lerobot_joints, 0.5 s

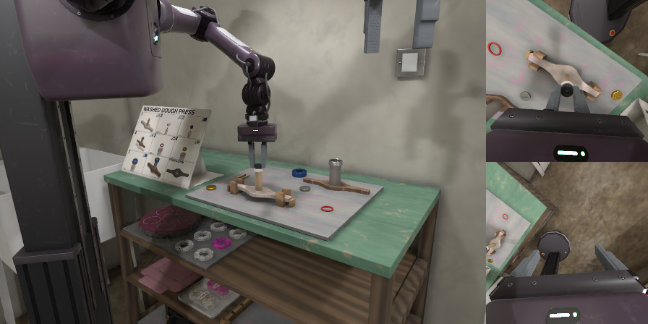R joints -31 143 40 104 -73 40 142, 475 -254 1276, 0 0 -100, 0 -100 0, 110. L joints 95 61 -126 116 -60 -11 -150, 373 272 966, 0 0 -100, -93 36 0, 23. Torso joints 890. Camera 211 -698 1253, 11 95 -27, 99 -13 -4
{"right_j1.pos": -30.8, "right_j2.pos": 142.7, "right_j3.pos": 39.8, "right_j4.pos": 103.7, "right_j5.pos": -73.0, "right_j6.pos": 40.4, "right_j7.pos": 142.1, "right_grip.pos": 100, "left_j1.pos": 94.8, "left_j2.pos": 60.8, "left_j3.pos": -125.6, "left_j4.pos": 115.7, "left_j5.pos": -60.2, "left_j6.pos": -10.8, "left_j7.pos": -149.7, "left_grip.pos": 21, "t1.pos": 889.6}

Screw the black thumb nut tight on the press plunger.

{"right_j1.pos": -30.8, "right_j2.pos": 142.6, "right_j3.pos": 39.8, "right_j4.pos": 103.8, "right_j5.pos": -73.1, "right_j6.pos": 40.4, "right_j7.pos": 142.1, "right_grip.pos": 100, "left_j1.pos": 95.6, "left_j2.pos": 60.4, "left_j3.pos": -126.6, "left_j4.pos": 115.7, "left_j5.pos": -59.7, "left_j6.pos": -10.5, "left_j7.pos": -165.2, "left_grip.pos": 31, "t1.pos": 889.6}
